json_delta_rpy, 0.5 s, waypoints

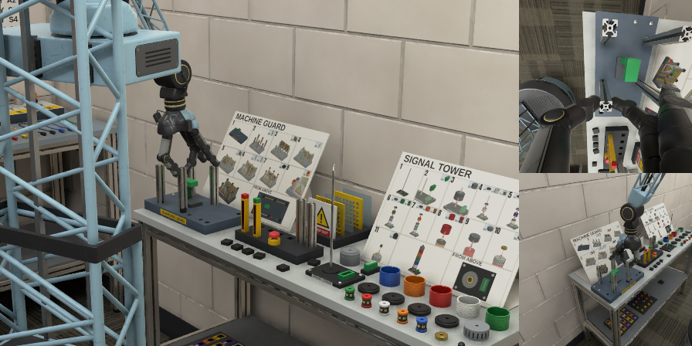R 728 258 163, 7 -3 -100, 93 -36 8, 13, tips 0 -19 175, 30 102 174, 0 17 177, -30 102 174. Camera -1179 -1018 802, 85 45 -28, 47 -88 0

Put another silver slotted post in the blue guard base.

{"arm": {"position": {"x": -0.5, "y": -1.0, "z": -15.7}, "grip": 0.00, "thumb": {"thumb_x": 0.0, "thumb_y": 14.4, "thumb_z": -5.5}, "index": {"index_x": 0.0, "index_y": 4.4, "index_z": -3.3}, "middle": {"middle_x": 0.0, "middle_y": -21.5, "middle_z": -9.0}, "ring": {"ring_x": 0.0, "ring_y": 4.4, "ring_z": -3.3}}}
